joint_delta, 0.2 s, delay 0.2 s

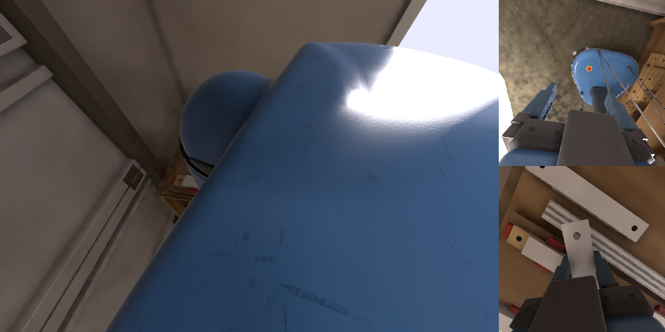R joints 68 21 96 6 -103 -20, 294 -689 883, 18 -19 -96, -72 -69 0, 44. L joints 3 -44 141 0 -97 -2, 174 219 805, 0 0 -100, 0 -100 0, 94. Torso joints 648. Base. Head -80 56. Camera 42 -70 1562, 10 -55 -83, -98 -18 0

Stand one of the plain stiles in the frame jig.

R387489518428498750490 L501500500500500499500 B500500500 E501500
